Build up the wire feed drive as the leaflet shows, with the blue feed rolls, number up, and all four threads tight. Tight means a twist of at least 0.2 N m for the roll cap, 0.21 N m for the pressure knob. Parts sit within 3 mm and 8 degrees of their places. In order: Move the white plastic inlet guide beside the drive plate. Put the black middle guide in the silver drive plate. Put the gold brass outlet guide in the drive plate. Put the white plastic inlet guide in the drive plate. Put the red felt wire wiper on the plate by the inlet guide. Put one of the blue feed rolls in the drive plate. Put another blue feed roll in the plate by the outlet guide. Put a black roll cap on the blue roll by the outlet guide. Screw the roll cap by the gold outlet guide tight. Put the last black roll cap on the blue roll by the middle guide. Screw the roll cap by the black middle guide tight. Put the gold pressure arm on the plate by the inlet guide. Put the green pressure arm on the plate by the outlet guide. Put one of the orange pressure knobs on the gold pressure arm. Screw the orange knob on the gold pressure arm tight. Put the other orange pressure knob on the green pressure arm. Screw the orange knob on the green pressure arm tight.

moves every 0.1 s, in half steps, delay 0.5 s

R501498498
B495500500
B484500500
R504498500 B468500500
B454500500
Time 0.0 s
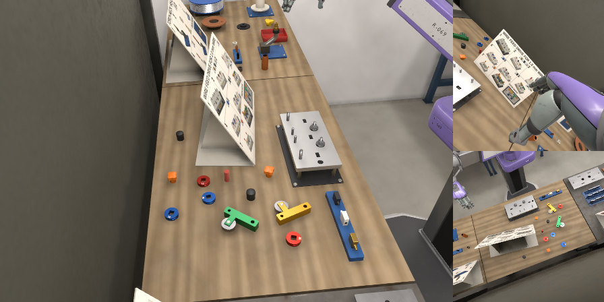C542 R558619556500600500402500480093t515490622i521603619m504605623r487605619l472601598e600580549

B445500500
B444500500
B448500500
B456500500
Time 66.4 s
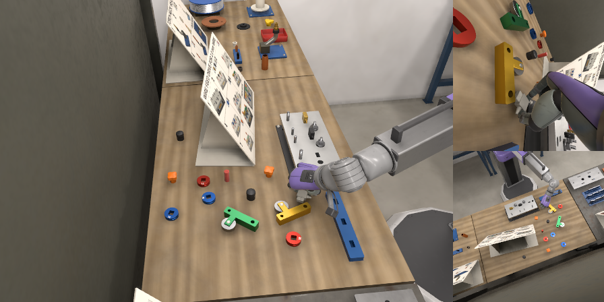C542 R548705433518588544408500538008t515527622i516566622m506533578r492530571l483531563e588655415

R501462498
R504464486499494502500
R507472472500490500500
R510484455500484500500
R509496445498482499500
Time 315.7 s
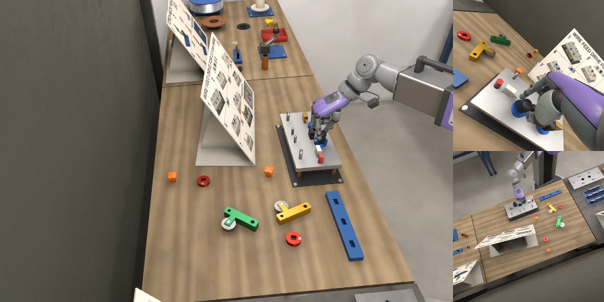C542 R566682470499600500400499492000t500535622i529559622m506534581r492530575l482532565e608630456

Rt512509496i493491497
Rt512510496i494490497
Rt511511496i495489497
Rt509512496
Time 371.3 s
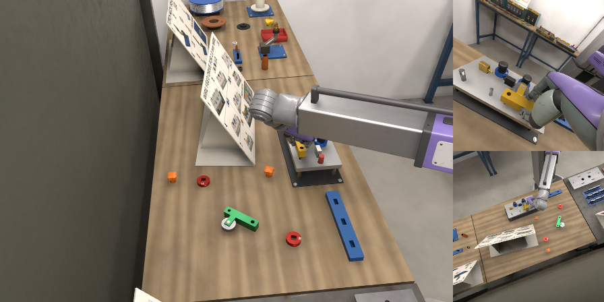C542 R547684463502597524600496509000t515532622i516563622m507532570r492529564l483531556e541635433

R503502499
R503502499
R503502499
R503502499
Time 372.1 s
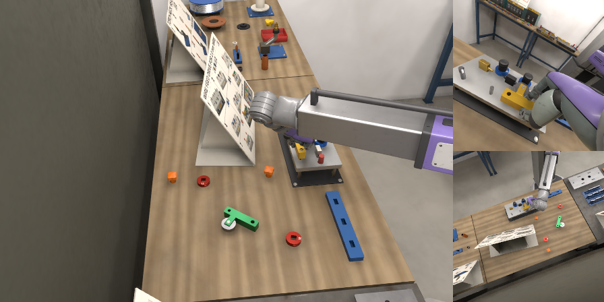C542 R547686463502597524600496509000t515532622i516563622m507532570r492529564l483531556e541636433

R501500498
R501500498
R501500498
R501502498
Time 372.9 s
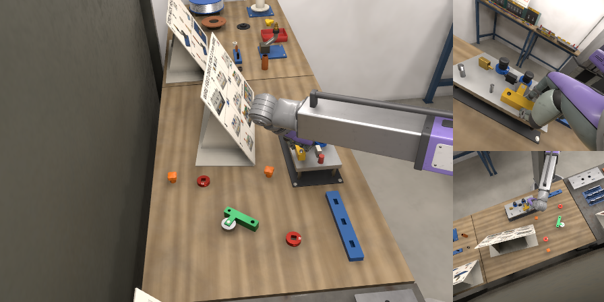C542 R547687463502597524600496509000t515532622i516563622m507532570r492529564l483531556e541638433

R500502500
R501500498
hold
R501500498
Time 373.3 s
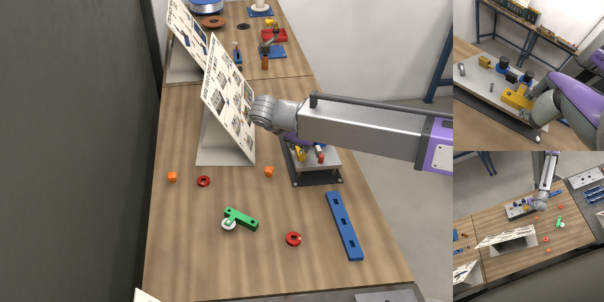C542 R547688463502597524600496509000t515532622i516563622m507532570r492529564l483531556e541639433

hold
hold
R501498498
hold
hold
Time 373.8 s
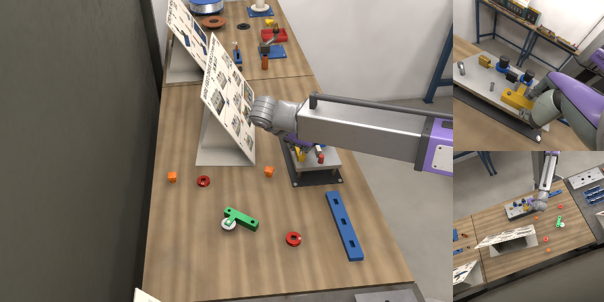C542 R547689463502597524600496509000t515532622i516563622m507532570r492529564l483531556e541639433

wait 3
R502500501t502522491i504475491
Rt500504499i500496499r500500499l500500501
Rt499499500i499500500r500499500l501500500
Ri497500500r499500500l501500500
R501498498499500502500t500499500i499500500r500501500l501500500
R501498498i499500500l500500501
Rt500497500i499502500r500500499l500500501
Rt500497499i499502499l500501500
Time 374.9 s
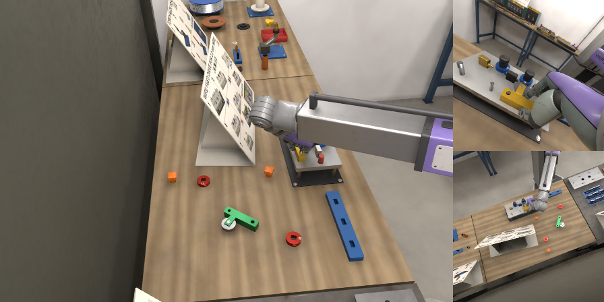C542 R547689463502597524600496509002t516531622i518564623m507532570r492529564l483531557e541639433

Rt500498499l500500499
Rt500498500i500502500m500501507r500500504l500500505
Ri500502501r499501507l500500505
Rm499502511r499501505l500501507
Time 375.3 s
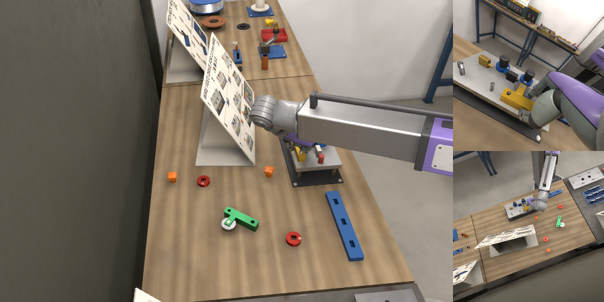C542 R547689463501597524600497509004t516530622i516566623m507532570r493529565l483531557e541639433

Rm499502506r499500503l500500507
Rm499502505r500501503l500501508
Rm500501503r500501503
Rm500501505r500501503l500501505
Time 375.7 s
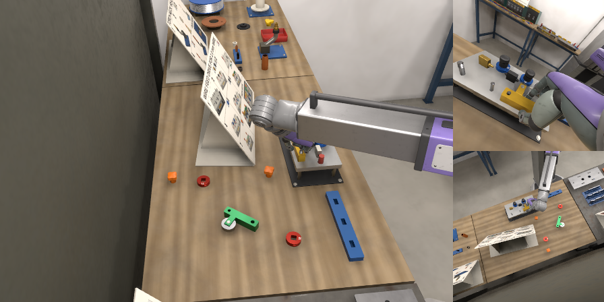C542 R547689463501597524600497509008t516527621i516568623m507533573r492529567l483531559e541639433

R501490498r500501503l500501502
R501480498m500501503l500501502
R502466497r500500501
R500456496
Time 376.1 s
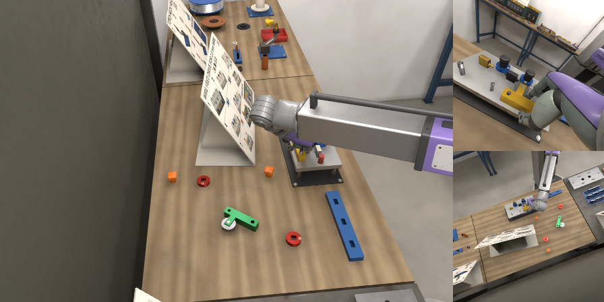C542 R547689463501597524600497509011t515526622i516569623m506535582r492530574l482531567e541639433

R490458485498494499500
R480466472497484498500
R468478456493476496500t499501500
R462486447491472495500
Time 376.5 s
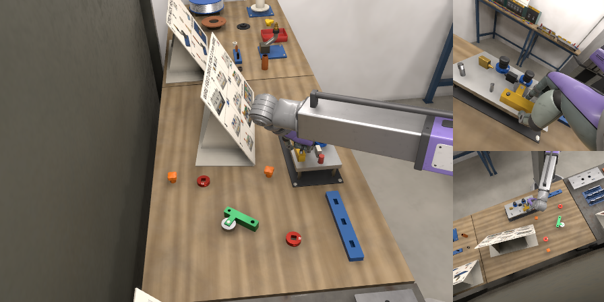C542 R547687463501597524600497509011t515526622i516569623m506536586r492532577l481532570e541636433

R457490444491470495500
R458492442490468497500t500499500
R458498442489470496500t500496500i499503500
R457504444490470497500
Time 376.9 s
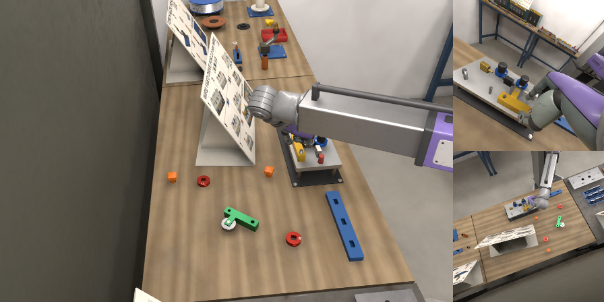C542 R544679459500598522599496516011t515526622i516569623m506536587r492531578l481532570e539630427

R455512447490472497500
R455516447490474497500i500501500
R455518447490476497500
R456518448492476498500
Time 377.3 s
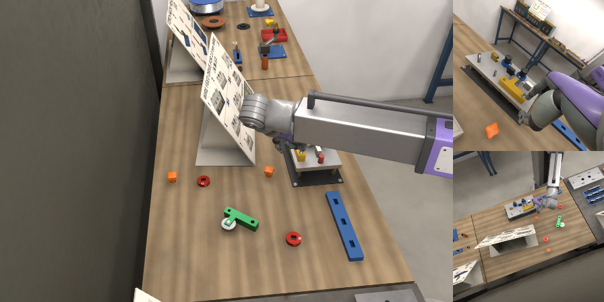C542 R536678448500599515593495536011t515526622i516569623m506536587r492531578l481532570e534629415

R456518448492474498500
R455518447492474498500
R454520449492476498500
R454520449490476497500
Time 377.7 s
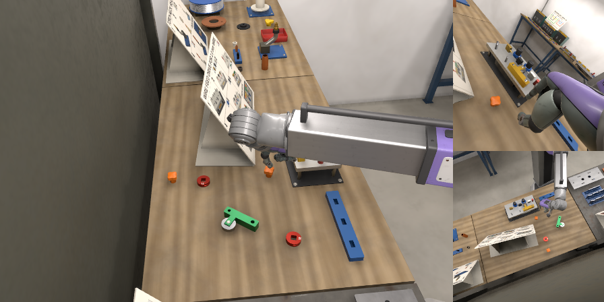C542 R526680437501600509584494553016t515523622i515572623m506536587r492531578l481532570e528631405

R455520450490474497500
R456520448492474498500
R460524453492478498500
R466530459494482499500
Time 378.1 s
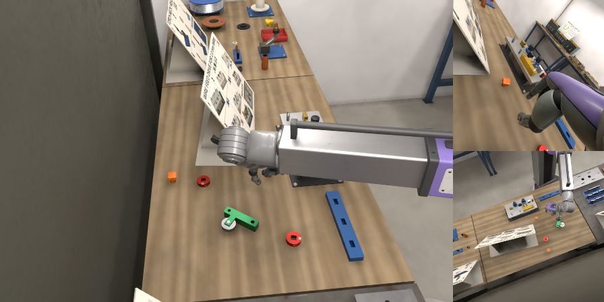C542 R517684426502600504573496568016t515523622i515572623m506536587r492531578l481532570e522634395

R479538473496488500500
R493540489497494501500
R501534498
R503526502
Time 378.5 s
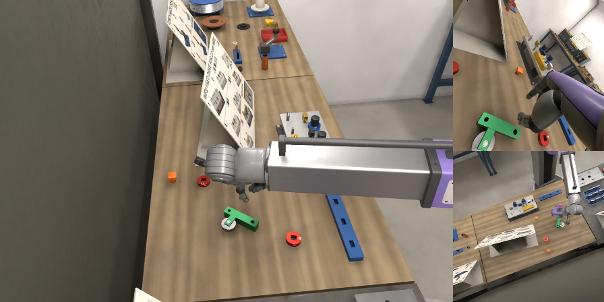C542 R508689415505600499561498579016t515523622i515572623m506536587r492531578l481532570e516637386

hold
R503504502
hold
hold
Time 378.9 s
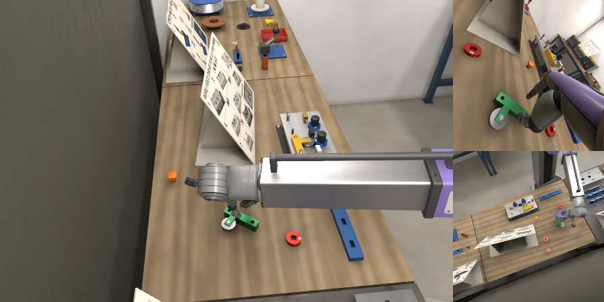C542 R504697411506600497555500584016t515523622i515572623m506536587r492531578l481532570e514644383

hold
hold
hold
Rt500502500i500498500
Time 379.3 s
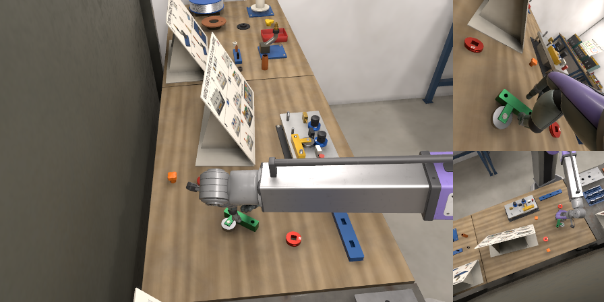C542 R504700411506600496555500584016t515523622i515572623m506536587r492531578l481532570e514645383

R501500498
R501504498
R502508497
R501510498
R501510498
R502510501
R503510499
R502508501
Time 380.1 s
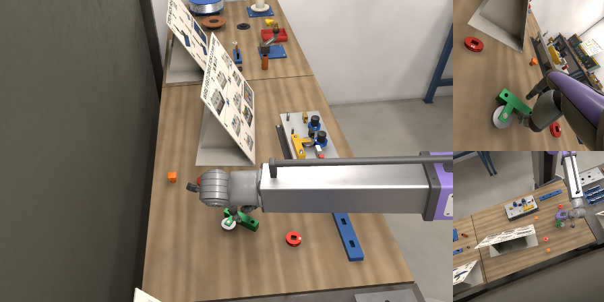C542 R504700411505600496555500584013t515525622i515570623m506536587r492531578l481532570e514646383

R502506501
R502504501
R501502498
R501500498
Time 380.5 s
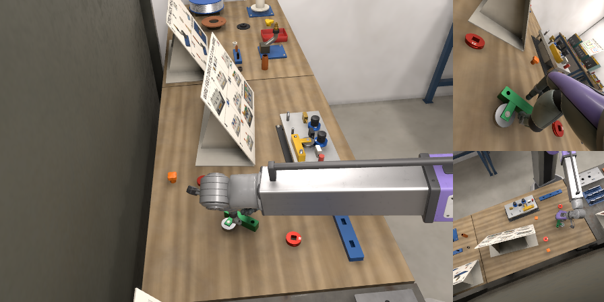C542 R504703410506600496555500584013t515525622i515570623m506536587r492531578l481532570e514648383

hold
hold
R502498501
hold
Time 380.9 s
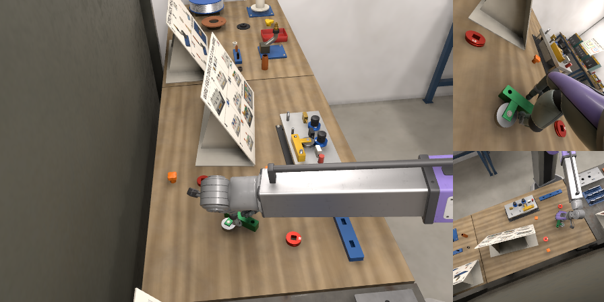C542 R504704410505600496555500584013t515525622i515570623m506536587r492531578l481532570e514650383

hold
R503498502
hold
R502498501
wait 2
R502498501t500502500i500494499
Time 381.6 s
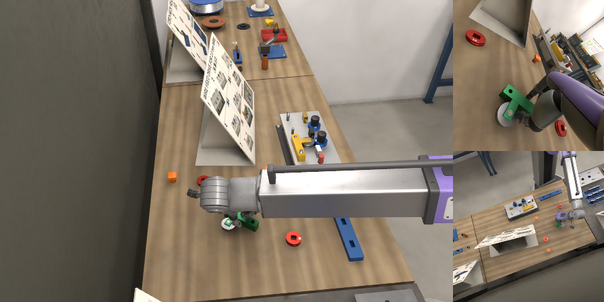C542 R504705410505600496555500584013t515525622i515570623m506536587r492531578l481532570e514650383

Rt500504500i501492499
Rt500504500i501495499
Rt500504500i500499500
Rt500504500i499505500
Rt500503499i500501500
Rt502517494i502486497m500499497r500499497l501500498
Rt504529487i505471491m500498496r500499496l502499496
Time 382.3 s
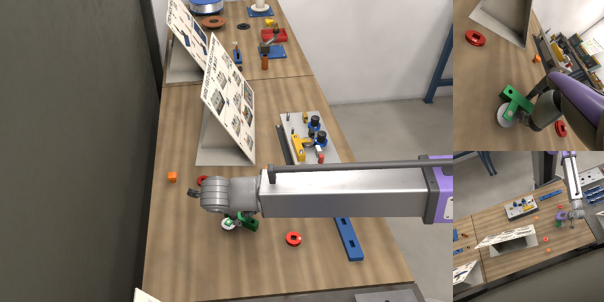C542 R504705410505600496555500584008t515527622i515564622m506536587r492531578l481532570e514650383

Rt505532483i506467486m500498496r500499496
Rm500498496r500499496l502499496
Rt504533483i506467486m500498496r500499496l502500496
Rm500499496r500499496l501499496
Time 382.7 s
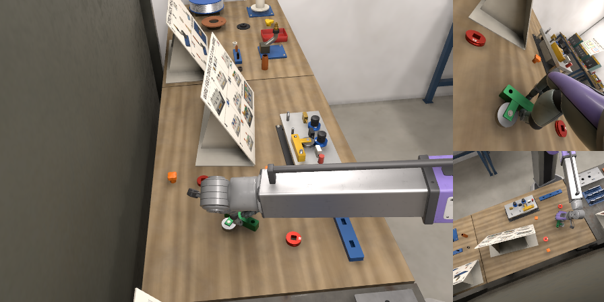C542 R504705410505600496555500584003t515532621i515565622m506536586r492531577l482532570e514650383

Rm500499496r500499496l501499496
Rm500499496r500499496l500499496
Rt505532483m500499496r500499496
Rm500499496r500499496l500501498
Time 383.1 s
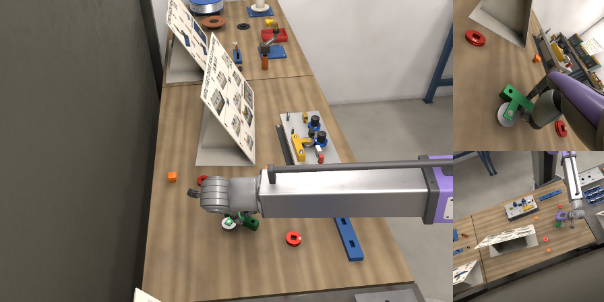C542 R504705410506600496555500584000t515533621i516563622m506533581r492530573l483531564e514650383

hold
Rm500500497r500500497l501501499
hold
hold
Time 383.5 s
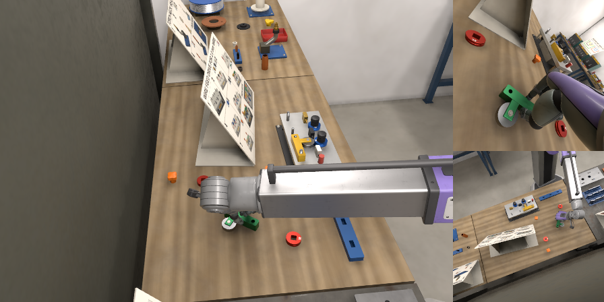C542 R504705410506600496555500584000t515533621i516564622m507532575r492528568l483530559e514650383

Ri506466486m500501498r499501498
R502496501
R502492501
R502490501
R502488501
R502488501
R502488501
R503488499
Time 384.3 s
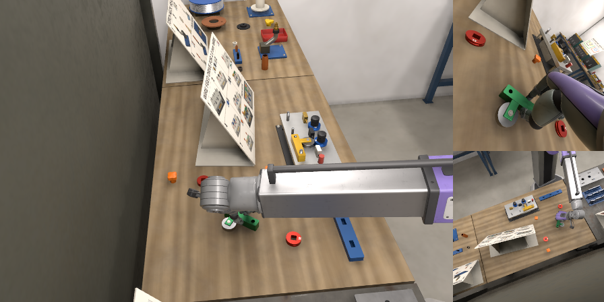C542 R504704411506600496555500584000t515533621i516563622m507533570r492529565l483531557e514649383

R503490499
R501492498
hold
hold
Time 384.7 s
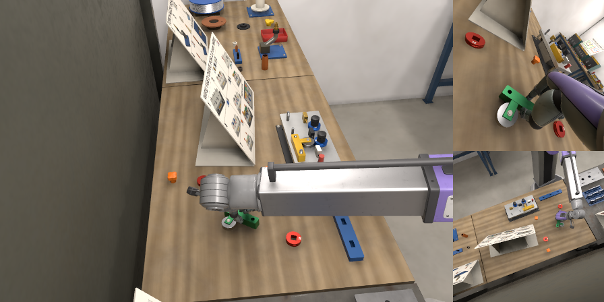C542 R504703411506600496555500584000t515533621i516564622m507533570r492529565l483531557e514648383

hold
hold
hold
hold
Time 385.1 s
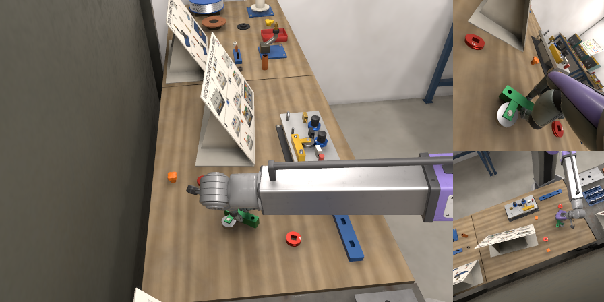C542 R504702410506600496555500584000t515533621i516564622m507533570r492529565l483531557e514647383

hold
R502490504500498500500
R503482507500494500500
R507474509499490502500
R507466511499488502500
R510458515501486503500
R509454517502484501500
R511460521500480500500
R511468528499478502500
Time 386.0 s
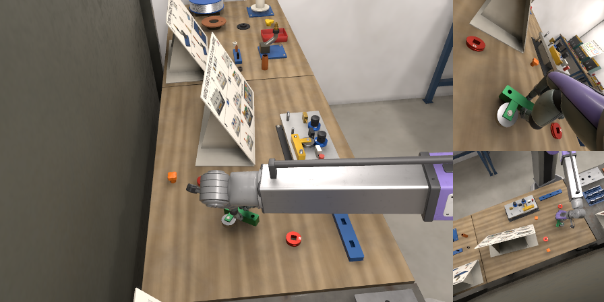C542 R504699411506600496552500586000t515533621i516564622m507533570r492529565l483531557e515645383

R514476532499476502500
R515482530501474503500
R515486530501474503500
R514486532501474503500
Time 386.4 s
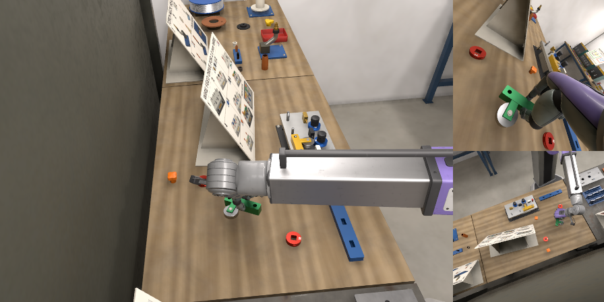C542 R506692415506600497542500591000t515533621i516564622m507533570r492529565l483531557e520638385

R515484534499474502500
R516484535499474502500
R517484534499474502500
R517482534501476503500
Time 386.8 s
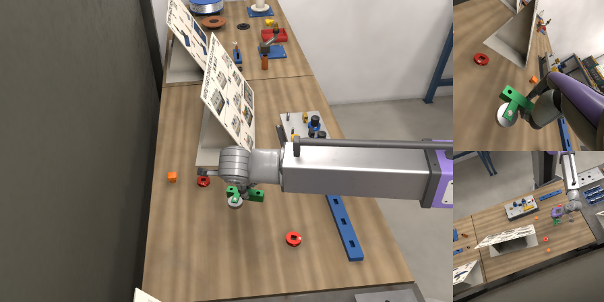C542 R508688421505600497525501597000t515533621i516564622m507533570r492529565l483531557e527635389

R517480534501476503500
R517482534501474503500
R517482534499474502500
R517482534499474502500
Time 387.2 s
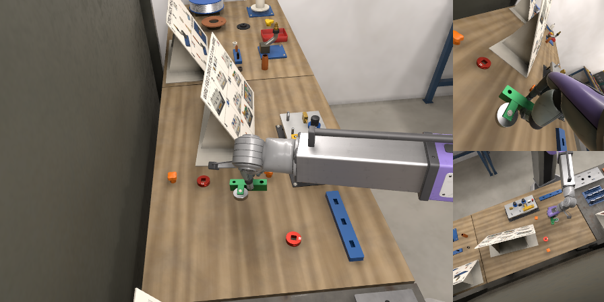C542 R511686428505600498507502600000t515533621i516564622m507533570r492529565l483531557e534633394

R519484535501474503500
R520484533502474501500
R518484532500476500500
R516484533499476502500
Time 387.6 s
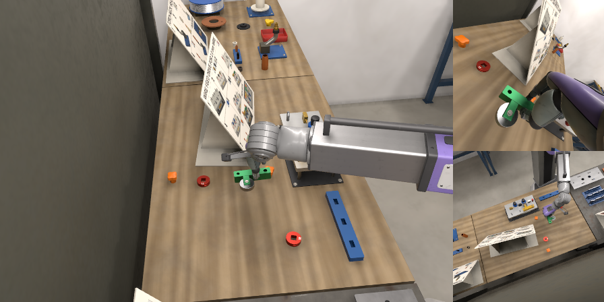C542 R514683434504600498490502599000t515533621i516564622m507533570r492529565l483531557e542630400

R516486533499474502500
R516484533501474503500
R516484533501474503500
R514482532499474502500
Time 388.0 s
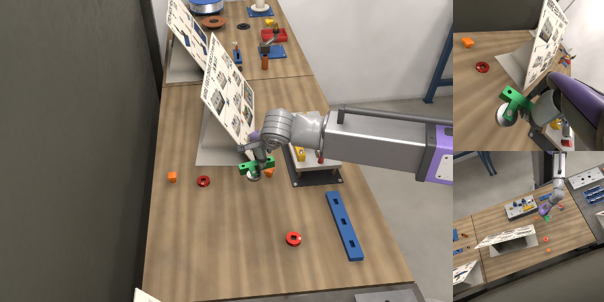C542 R517680441504600499472502596000t515533621i516564622m507533570r492529565l483531557e550628407

R515484534499474502500
R516484535499476502500
R518488536499476502500
R520490537499474502500
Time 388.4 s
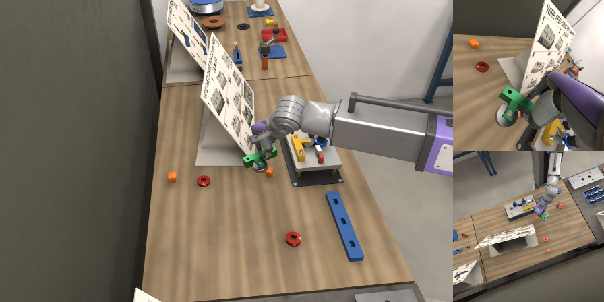C542 R519678448503600500455502589000t515533621i516564622m507533570r492529565l483531557e557626414

R518492536501474503500
R520494537501474503500
R521494536499476502500
R521494536499476502500
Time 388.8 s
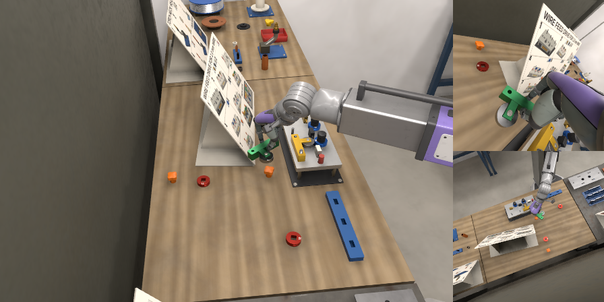C542 R522676455503600499440502580000t515533621i516564622m507533570r492529565l483531557e563624423

R520494537499474502500
R521496538499474502500
R520496537499474502500
R520496537499474502500
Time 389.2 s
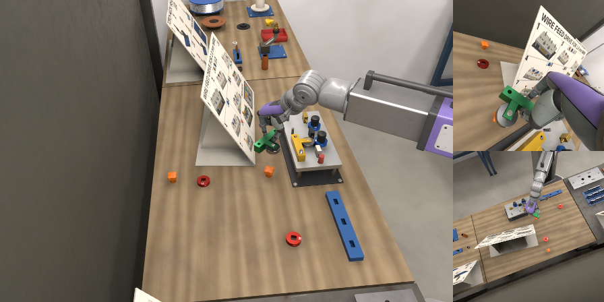C542 R526675462502600500427502568000t515533621i516564622m507533570r492529565l483531557e569624432

R520494537499474502500
R520494537499476502500
R519494535499476502500
R521496536500474500500
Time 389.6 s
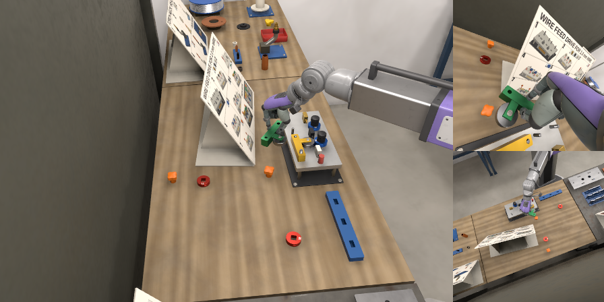C542 R530675470501600499416501554000t515533621i516564622m507533570r492529565l483531557e574624442

R519496535500474500500
R518496536499474502500
R520496537499476502500
R521498536499474502500
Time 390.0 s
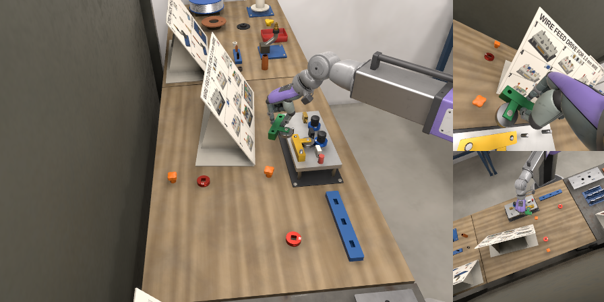C542 R533674477500600499408500538000t515533621i516564622m507533570r492529565l483531557e578623453

R520496537499474502500t505531484i507466485r500500498
R518496536499474502500
R522498537500476500500
R525502531500478500500
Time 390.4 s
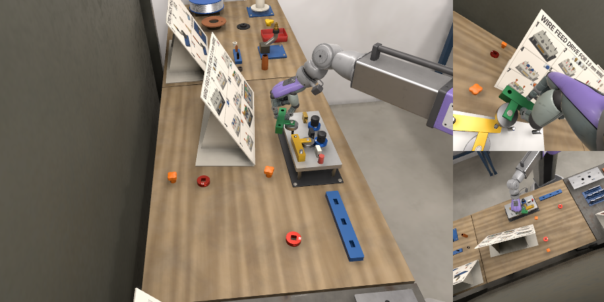C542 R537674485500600499402500521000t515533621i516564622m507533570r492529565l483531557e582623464

R528506524500482500500
R522510513499488502500
R515512506498494499500
R506512501
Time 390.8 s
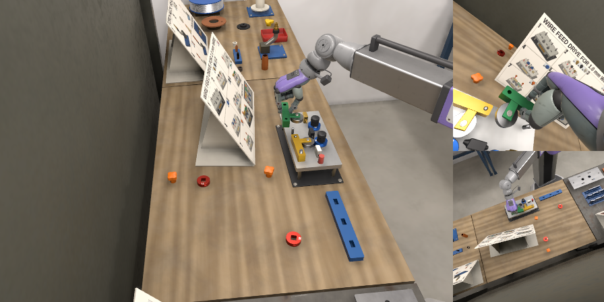C542 R541674492499600499400499503000t515533621i516563622m507533570r492529564l483531557e584624476

hold
hold
hold
R499496497
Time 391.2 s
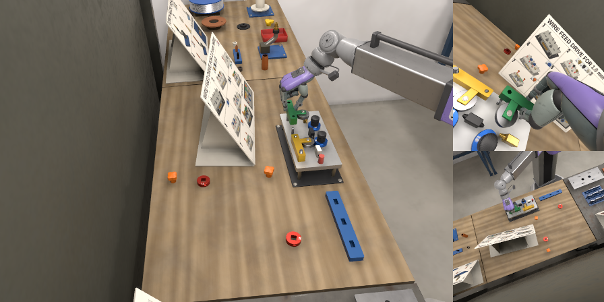C542 R545677496499600498400499493000t515533621i516563622m507533570r492529564l483531557e588626482

hold
hold
R501496498
hold
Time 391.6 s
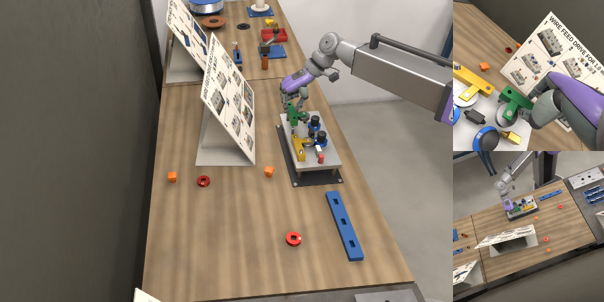C542 R545678496499600498400499493000t515533621i516563622m507533570r492529564l483531557e588627482

hold
hold
hold
R500496496
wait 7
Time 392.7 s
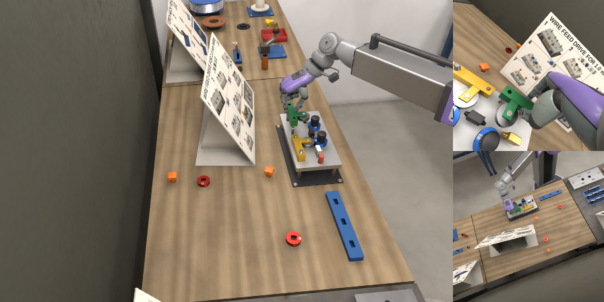C542 R545678496499600498400499493000t515533621i516563622m507533570r492529564l483531557e587627482

hold
R499496497502498501500
hold
R500498496503500499500
hold
R500500496
R501500498
R501500498
R501500498
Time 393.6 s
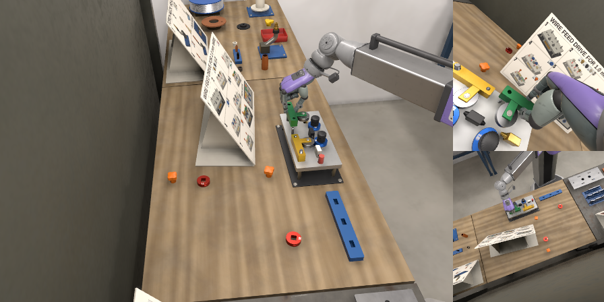C542 R545678496499600499400499493000t515533621i516563622m507533570r492529564l483531557e587627482

R501500498
R501500498
R500500500
R501502498
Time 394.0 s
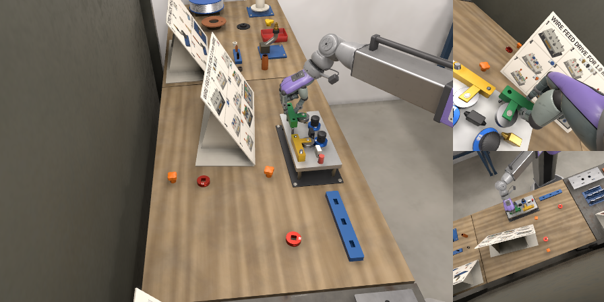C542 R545679496499600499400499493000t515533621i516563622m507533570r492529564l483531557e587627481

R501502498
R501502498
hold
R501500498
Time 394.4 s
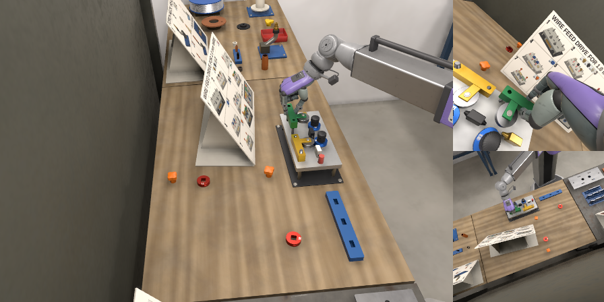C542 R545680496499600499400499493000t515533621i516563622m507533570r492529564l483531557e587628481

R501500498
R499502497
R499502497
hold
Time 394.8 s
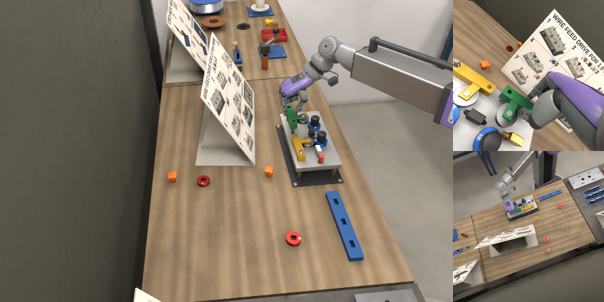C542 R545681496499600499400499493000t515533621i516563622m507533570r492529564l483531557e587629481

R501500498
R501502498
R499502497
R499502497
